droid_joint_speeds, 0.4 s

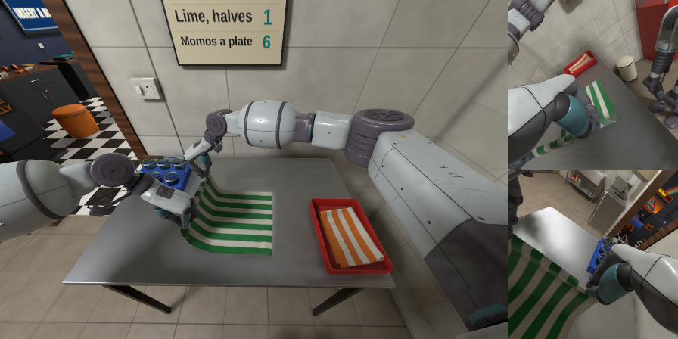R joints 101 13 -95 82 100 -50 -26, 683 220 999, 0 -4 -100, 2 100 -4, 0, tips 18 48 153, 30 61 154, 6 64 154. L joints 72 76 -68 128 105 -57 -50, 452 225 998, 0 -4 -100, 2 100 -4, 0, tips 22 -42 152, 29 -59 153, 7 -55 151. Torso joints 522. Base. Head 0 43. Camera 167 2 1501, 73 0 -68, 0 -100 0

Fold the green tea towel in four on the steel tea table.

[0.14, 0.23, -0.14, 0.21, -0.04, -0.16, 0.16, 1.00, 0.000, 0.000, 0.000, 0.000, 0.000, 0.000, 0.000, 0.000, 0.000, -0.06, -0.23, 0.00, 0.02, 0.05, 0.17, 0.02, 1.00, 0.000, 0.000, 0.000, 0.000, 0.000, 0.000, 0.000, 0.000, 0.000, 0.000, 0.000, 0.000, 0.000, 0.00, 0.00]
